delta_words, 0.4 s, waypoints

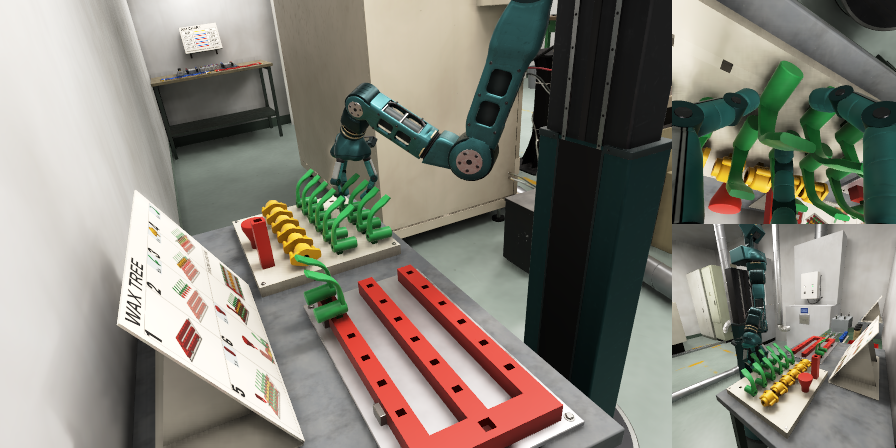R -19 435 1040, -12 99 -11, 36 -6 -93, 48, tips 0 -32 153, 28 16 152, -28 16 153. Base. Camera 1369, -6 44 90, 99 13 0

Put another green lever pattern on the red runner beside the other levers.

R down 33 away 1 tipaway 2 tipright 2 close 1i499500500m499500500 B500500500
